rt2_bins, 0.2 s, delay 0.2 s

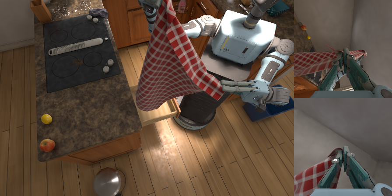R 487 -331 1677, 66 56 50, 37 -82 44, 2. L 522 -35 1448, 37 -91 18, -15 13 98, 2. Camera 923 -159 1970, -39 -20 -90, -45 89 0

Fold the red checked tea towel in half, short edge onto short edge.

0 134 122 126 129 127 121 255 130 123 125 130 129 128 254
